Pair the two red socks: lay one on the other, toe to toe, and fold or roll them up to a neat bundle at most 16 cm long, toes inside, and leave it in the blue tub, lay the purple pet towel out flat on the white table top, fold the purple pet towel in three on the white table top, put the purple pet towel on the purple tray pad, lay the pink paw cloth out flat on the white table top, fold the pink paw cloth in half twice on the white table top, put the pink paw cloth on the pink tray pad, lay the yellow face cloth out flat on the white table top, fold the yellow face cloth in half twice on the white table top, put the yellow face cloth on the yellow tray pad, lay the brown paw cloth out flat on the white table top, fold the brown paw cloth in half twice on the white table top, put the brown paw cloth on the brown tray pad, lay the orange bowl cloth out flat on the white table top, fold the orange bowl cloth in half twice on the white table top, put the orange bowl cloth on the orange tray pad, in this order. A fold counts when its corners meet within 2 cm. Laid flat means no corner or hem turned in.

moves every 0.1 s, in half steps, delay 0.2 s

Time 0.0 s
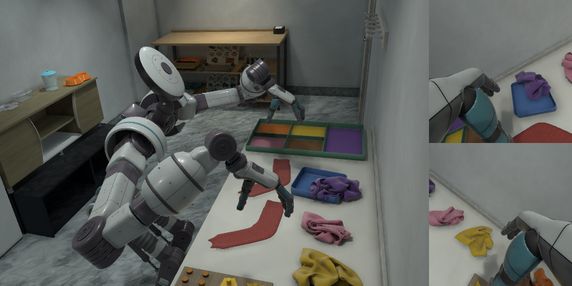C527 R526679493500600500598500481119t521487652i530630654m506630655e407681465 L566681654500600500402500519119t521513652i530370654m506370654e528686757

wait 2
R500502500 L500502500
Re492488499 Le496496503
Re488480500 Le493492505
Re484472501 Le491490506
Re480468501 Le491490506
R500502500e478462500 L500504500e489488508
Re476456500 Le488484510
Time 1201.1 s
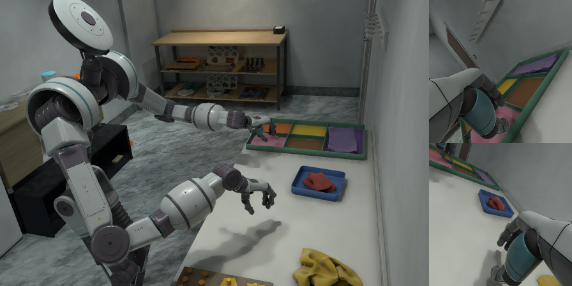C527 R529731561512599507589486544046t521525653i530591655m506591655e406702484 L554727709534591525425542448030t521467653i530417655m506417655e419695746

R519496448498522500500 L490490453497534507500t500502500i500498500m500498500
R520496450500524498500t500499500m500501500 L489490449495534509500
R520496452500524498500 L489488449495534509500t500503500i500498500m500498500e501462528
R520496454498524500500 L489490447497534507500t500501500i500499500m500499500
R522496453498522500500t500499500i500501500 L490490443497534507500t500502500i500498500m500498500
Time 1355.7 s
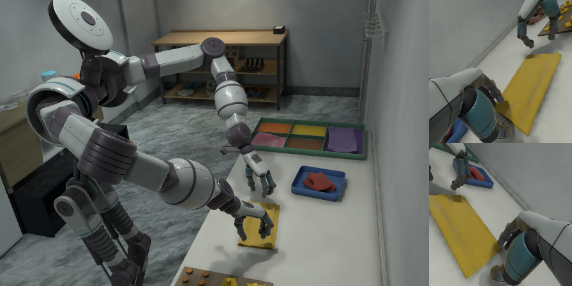C527 R520736530503600501596497527048t521524654i530592655m505592655e428610460 L531736599503600497431504572047t521476653i530408654m505408654e489613709

R512498536500472500500t500496500i500503500m500503500e528488523 L479494528490498490500
R511502539500470502500t500499500i499500500m501500500e538482532 L472498527490498490500
R510504537500468502500t500496500i500504500m500504500e546474541 L466502528488500490500
R514500532500470500500t500499500i500501500m500501500 L468500526488500490500
R509500527500476500500t500496500i500504500m500504500e542462545 L475500521490500492500
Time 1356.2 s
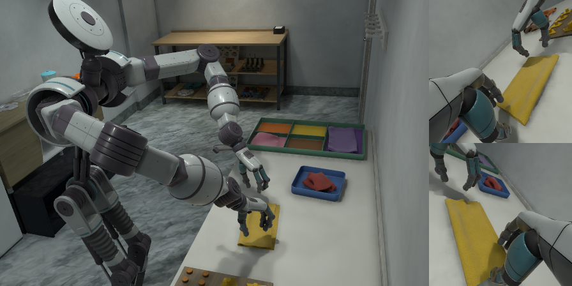C527 R523736540502600501586498551054t521521654i529595655m506595655e437607467 L525734606513598488431517571049t521476653i530407654m505407654e479626728

R503502518500486502500t500494500i500506500m500506500 L482502513
R502502510500490502500t501492500i500508500m500508500 L485500509495500497500
R501502508500490502500e518484523 L489500504495500497500
R502502510500490502500e513494514 L487502506495500497500
R502502514500490500500t500500499i500499500m500500499e510502508 L487500508497500496500
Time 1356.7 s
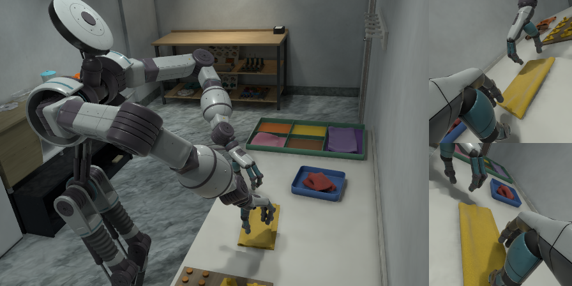C527 R524736544502600501577498564071t521513654i530604655m506604655e445600476 L521734610518597482432525569049t521477653i530407654m505407654e472633737

R507502519498488498500t500497500i500503500m500503500e491538483 L484502511495500497500
R507500519498484500500 L480498512493500495500
R503502516500482502500 L476500512493498493500
R501504520502478500500 L468504512492498491500
R505502528502474500500t500497500i500503500m500503500 L462504517487498486500
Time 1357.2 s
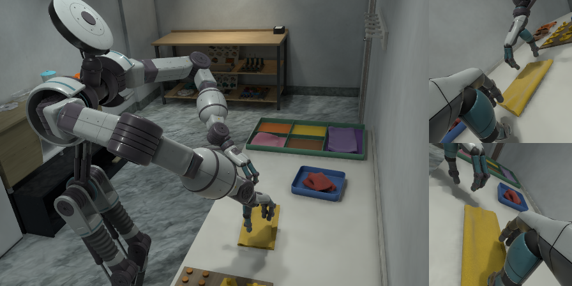C527 R525737549501600500569499573077t522509653i530607655m506607655e442611472 L516734612522595478433531568049t521477653i530407654m505407654e466638743

R506504533500470500500t500497500 L455504520483500483500
R504508536500468500500t500496500i500504500m500504500 L448508525480498479500
R506512535502468500500i500502500 L441508524478498477500e424556544
R506516533502468500500t500496500i500504500m500504500 L439512523478498477500
R504516532500470500500 L440512517478498479500
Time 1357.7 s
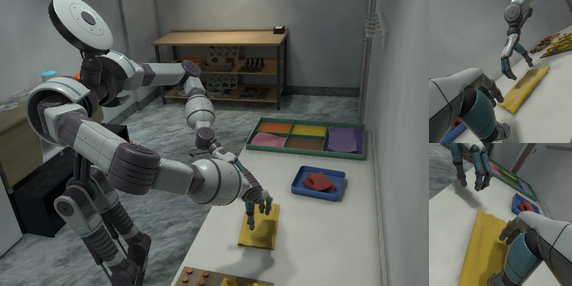C527 R527738557501600501547499588085t522506654i530611655m506611655e441629470 L504735617537587466438550561049t521477653i530407654m505407654e449651754

R505514528500472500500t500496500i500504500m500504500e521532525 L442512516478498479500
R502516524500476500500t500497500 L446512514481498483500
R501512520500480500500t500497500i500502500m500503500 L455510510485500486500
R502512512500486500500 L470506503490500490500
R503520506m500501500 L486504500
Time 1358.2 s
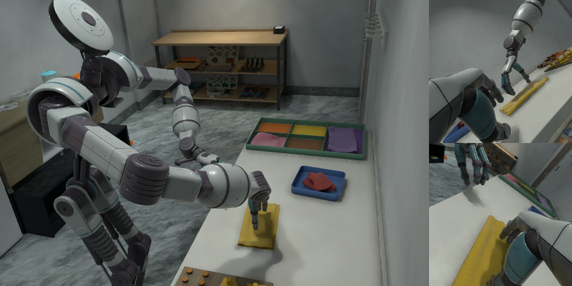C527 R527742564501600501524499597095t521501654i530615655m506615655e445638476 L491736620550573453447569550049t521477653i530407654m505407654e436660759

R500526502
R500524500
R500518498
R500514500
R500510500
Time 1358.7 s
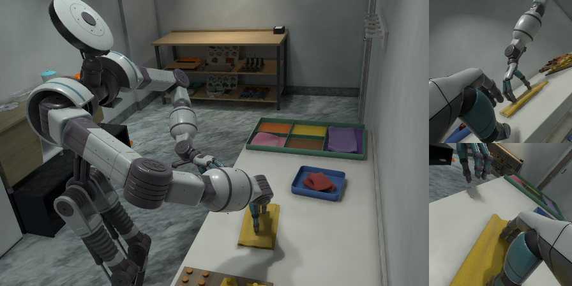C527 R528747565500600502521498598096t521500654i530616655m506616655e445643478 L489737620552571452449571548049t521477653i530407654m505407654e435662759

hold
R500504500
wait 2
R500504500500504500500e502492502
R498504500500506500500t500501499i500501499
R498502500500510500500t500500499i500501500
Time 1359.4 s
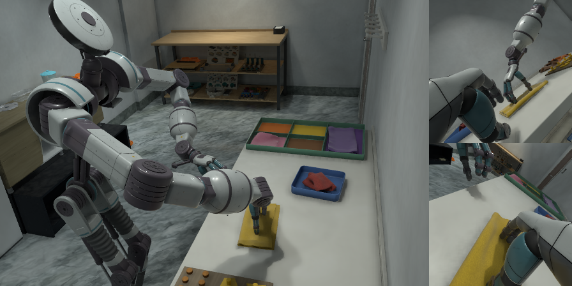C527 R528749565501600501522498598096t521499653i530616655m506616655e446643478 L489737620552571452449571548049t521477653i530407654m505407654e435662759

R496504499500510502500t500504500i500498500m500498499
Rt501508501i500494501m500495500
R500502498500504500500t501506501i500495500m500496500
hold
Rm500498500
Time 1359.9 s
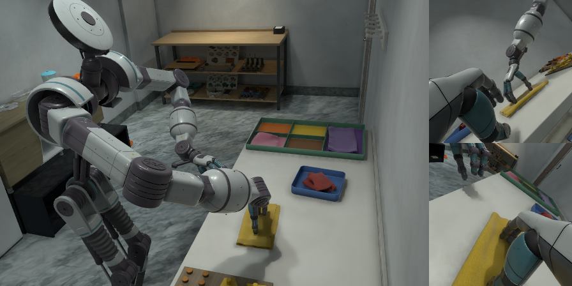C527 R527749565500600502528498596090t521503653i530613655m506614654e445641477 L489737620552571452449571548049t521477653i530407654m505407654e435661759

hold
Rt500501500
L502500500
hold
L502500500
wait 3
R500504500500502500500t501500500
R500502500500506500500
R498502500500510500500
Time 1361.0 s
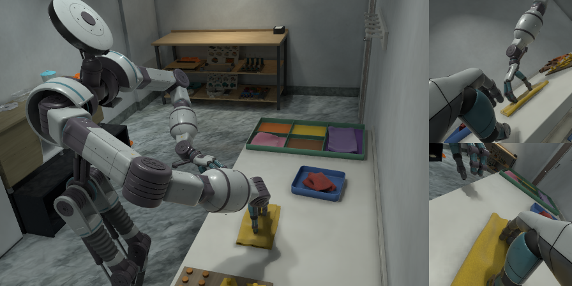C527 R527749565501600501529498596088t521504653i530611655m506612654e445641477 L489737620552571452449571548049t521477653i530407654m505407654e435661759

R496502499500512500500t500501500
R496502499500514500500
R496502499500518500500
R496502501500520500500
R494502501500522500500m500499500e513454506
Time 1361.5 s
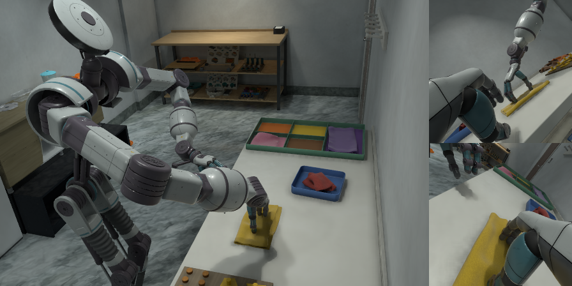C527 R527748565501600501540499592087t520504653i530611655m506612654e445637476 L489737620552571452449571548049t521477653i530407654m505407654e435661759

R492502503500524500500
R492502501498526500500e524436520
R492504501498526500500e527436526
R494502501500524500500e525444526
R492504501500520500500
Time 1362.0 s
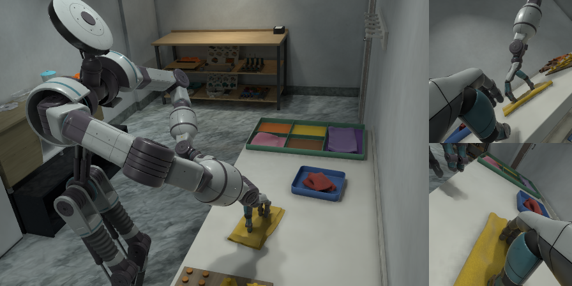C527 R525749565501600501559499581087t520504653i530611655m506612654e450623480 L489737620552571452449571548049t521477653i530407654m505407654e435661759

R492502503500516502500
R492504501500518502500
R490504500500524500500
R489502498500530498500
R487502498500534498500
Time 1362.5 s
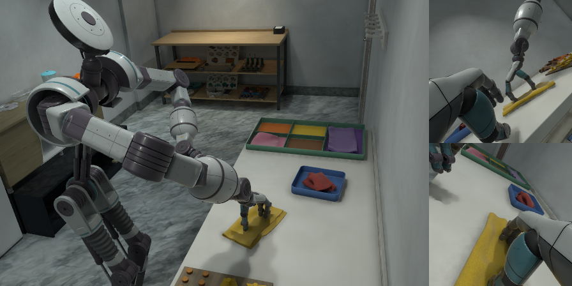C527 R523749566500600501573499569087t520504653i530611655m506612654e446627476 L489737621552571452449571548049t521477653i530407654m505407654e435661759

R488502500498536498500
R488502500498536498500
R486502500500534500500
R484502501500534500500
R484502501500534498500
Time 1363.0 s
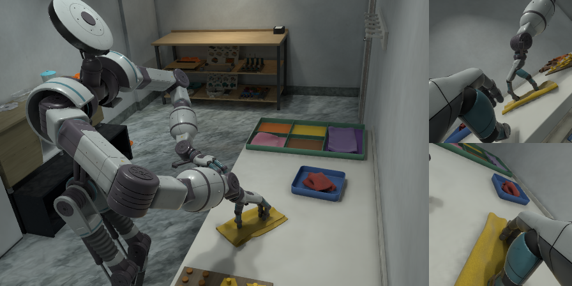C527 R519749567501600501590499544087t520504653i530611655m506612654e436645469 L489737621552571452449571548049t521477653i530407654m505407654e435661759

R482502501498534498500 L500500500
R482502501498534500500e493530505
R482502503498532500500
R482502503498530500500
R482502503498530500500
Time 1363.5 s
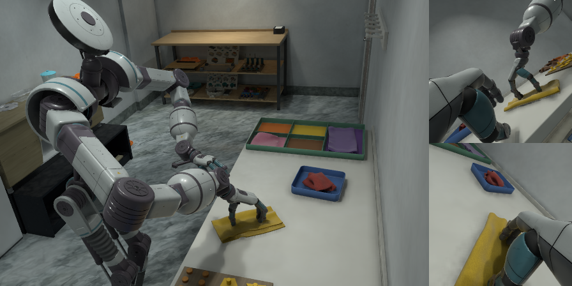C527 R515748567501600501599499515087t520504653i530611655m506612654e432654469 L489737621552571452449571548049t521477653i530407654m505407654e435661759

R480502501498528500500
R482502501498526500500e504520511
R480504503498526500500
R482504503498524500500
R482504503498520500500
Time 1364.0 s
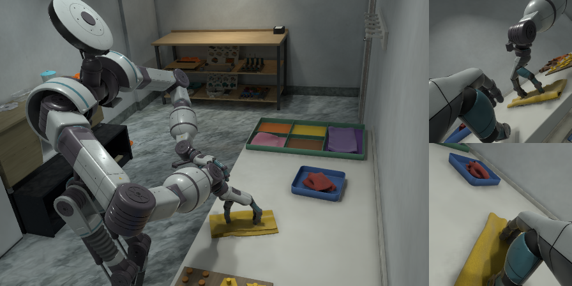C527 R510748568501600500600499490087t520504653i530611655m506612654e432660471 L489737620552571452449571548049t521477653i530407654m505407654e435661759

R482502503498518500500
R482502503498516500500t501500500
R484502501498512500500
R484502501498508502500i500499500e503504504
R484502503500506502500m500499500
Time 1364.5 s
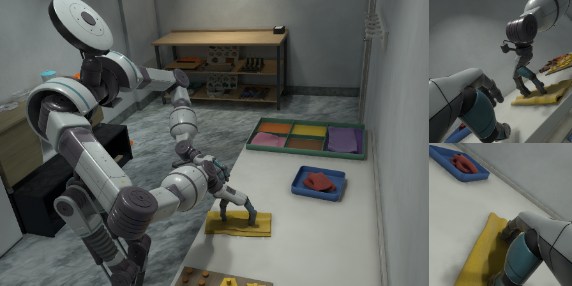C527 R506748569502600500597498476086t520505653i530611655m506612654e432663473 L489737620552571452449571548049t521477653i530407654m505407654e435661759

R486502502
R488504500t501500500
R490502500
R490502502
R490502502m500498500
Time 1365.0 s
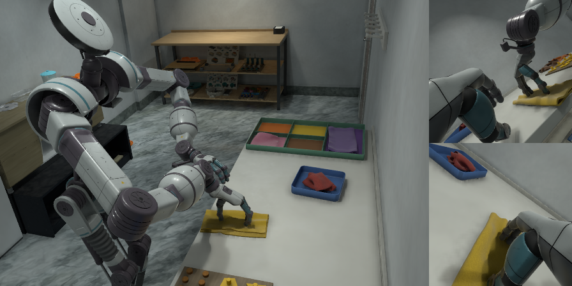C527 R502748570501600500596499473085t521505653i530611655m506611654e432665473 L489737620552571452449571548049t521477653i530407654m505407654e435661759

R492504501i500499500
R494504501
R496502501
Ri500499500
hold
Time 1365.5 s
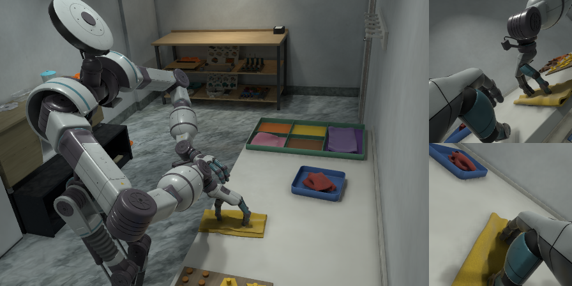C527 R501749570501600500596499473085t521506653i530611655m506611654e431665473 L489737621552571452449571548049t521477653i530407654m505407654e435661759

hold
R498502498498502500500t500501500
R496502501498504500500
R496502501500504500500i500499500
R496502501500504500500
R496504499500504500500i500498500m500498500
R498504500500504500500
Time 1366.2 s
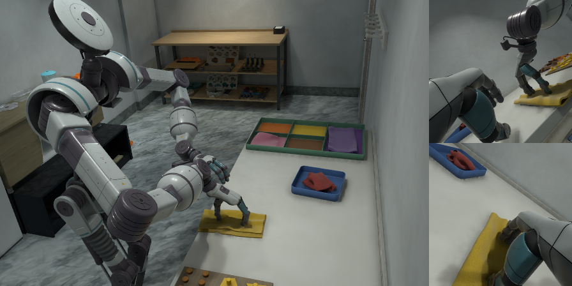C527 R500748570501600499596498470083t521507653i530610654m506610654e431666474 L489737621552571452449571548049t521477653i530407654m505407654e435661759

R498502500
Re504496501
Rt501500500
hold
hold
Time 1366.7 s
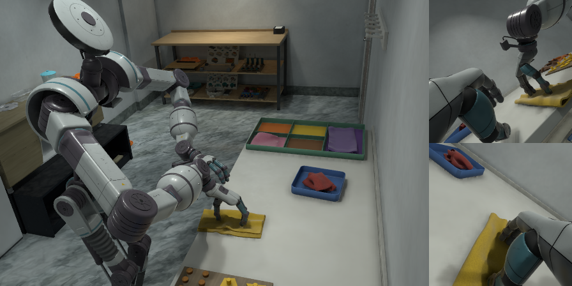C527 R499749570502600500595498468082t521507653i530609654m506609654e432666474 L489737620552571452449571548049t521477653i530407654m505407654e435661759

R500488500 L497500494t500501500i500499500m500499500
R500474500 L494500489t500502500m500498500
R500466498499496494500t500498500i500502500m500502500 L491500483e510506490
R493470497498490486500t499500500i499500500m499500500 L489502484i500499500
R478476492496486478500t499500500i499500500 L489502484
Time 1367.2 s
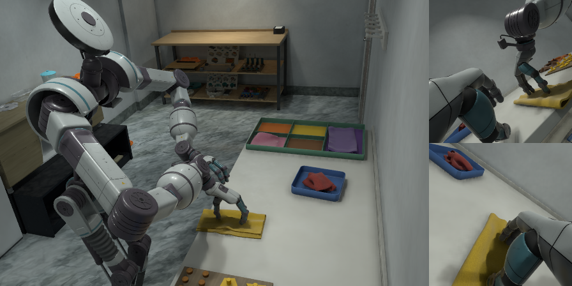C527 R499746570502600499595498468081t522507653i530608654m506609654e432665474 L489737619552571452449571549051t521477653i530406654m505406655e435662759

R463484488494484475500t500502500i500498500m500498500 L487506486t501501500i500498500m501499500
R454486484495482470500t500503500m500499500e453498464 L487504486i500499500
R448490483495482470500t501510500i500494500m500497500 L487504486t500502500i500499500m500499500
R445494485495482470500t500503500i500497500m500497500 L487506486
R442498492495482472500t500503500i500497500m500498500 L487508484i500499500m500499500
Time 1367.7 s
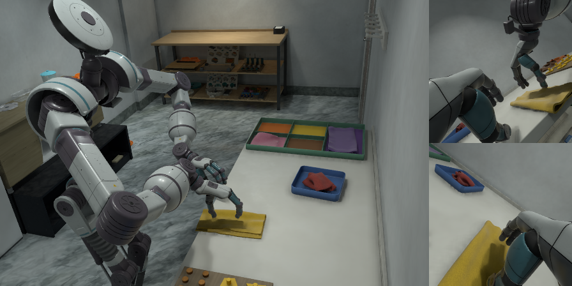C527 R493739567524597497596476482079t521509653i530608654m506608654e421663465 L486738615552571452449571548054t521479653i530405654m506405655e437665756

R443502498497480472500t500512500i500491500m500494500e447512475 L482510479t500501500
R444506504499480472500t500502500i500497500m500497500 L479510473
R441510508501480471500t500499500m500499500e448518483 L471510464e514528475
R435514509501480471500t500503500i500497500m500497500 L466510457t500501500i500499500m500499500
R435520509503480471500t500501500i500498500m500499500 L465512449
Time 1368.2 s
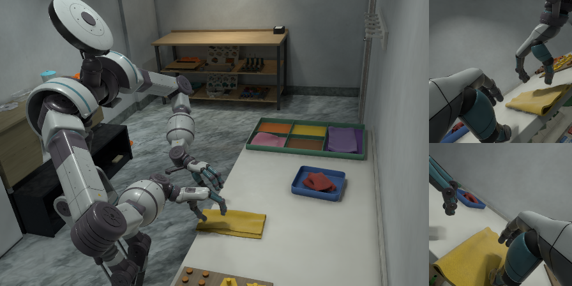C527 R480738566546589499589454498061t522520653i530599655m506603654e410666459 L482739610552571452449571549056t521480653i530404654m506404655e438670753

R440524506503480471500t500502500i500497500m500495500e452520490 L464518447
R454526504501482473500t500502500i500498500m500499500 L469520449
R472530503502484479500t500507500i500495500m500497500 L475524452e514544455
R484540503502490487500t500499500i501500500m500498500 L482532456
R494544501t500498500i500501500 L487538460
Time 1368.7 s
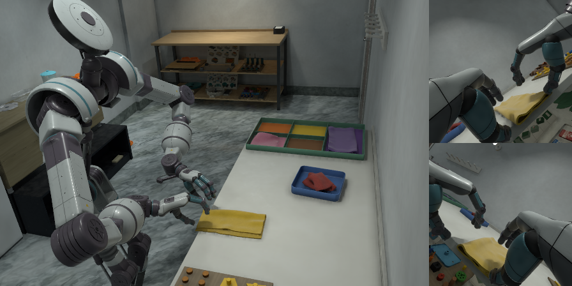C527 R465743569567573511572432512058t522520653i530597655m506599654e396672456 L472744596552571452449571548058t521481653i530403654m506403655e442683741

R496540501e506516511 L491538469
R498530500 L494530479
R500518500 L496518490
hold
hold
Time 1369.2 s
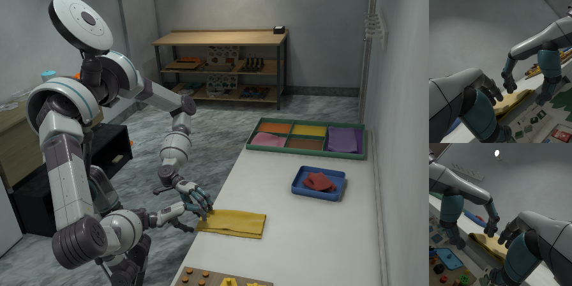C527 R464752569570570513569429514058t521519653i530597655m506598654e397676459 L470752588552571452449571548058t521481653i530403654m506403655e443691734

hold
R511502496 L512502498
R521504494m500499500 L523504494
R527504491 L527504491e515496491
R523502492t500502500i500498500 L523504494t500498500i500501500m500502500
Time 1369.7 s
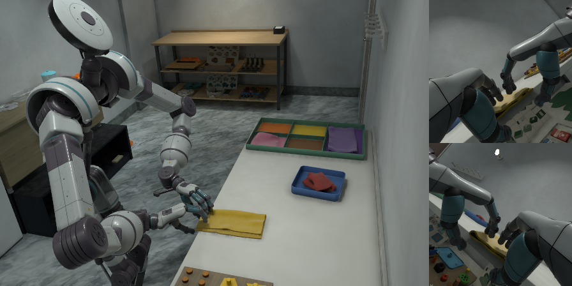C527 R466753569570571513569429514058t521519653i530597655m506597654e397676459 L472753587552571452449571548058t521481653i530403654m506403655e444691733

R513498494t500505500i500495500m500496500 L516500499t500495500i500505500m500505500
Rt500506500i500496500m500498500 L505496503t501493500i500504500m500502500
R498496498t500501500i500499500m500499500 L499494504t500499500i500501500m500501500
R495494497t500502500i500498500m500497500 L497494505t500498500i500502500m500503500
R495494497t500504500i500495500m500494500 L497494505t500496500i500505500m500507500
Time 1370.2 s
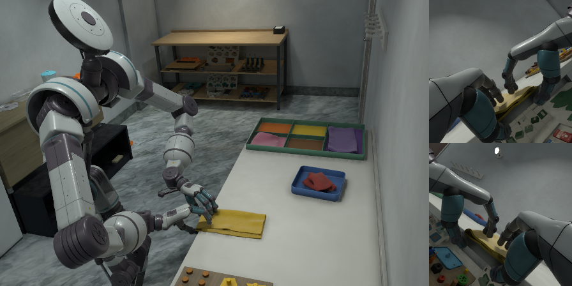C527 R469753567569571513569429514050t522524653i530593655m506594654e397675458 L475753587552571452449571548049t522476653i530407654m506406655e445690733

R495492497t500509500i500493500m500491500 L497494505t500492500i500509500m500510500
R494492499t500511500i500491500m500489500 L497492505t500489500i500510500m500511500
R494492499t500511500i500490500m500489500e501492496 L497490505t500489500i500511500m500510500
R496492499t500509500i500489500m500494500 L497490505t500490500i500507500m500505500
R497492496t500504500i500495500m500495500 L496492503t500497500i500505500m500505500
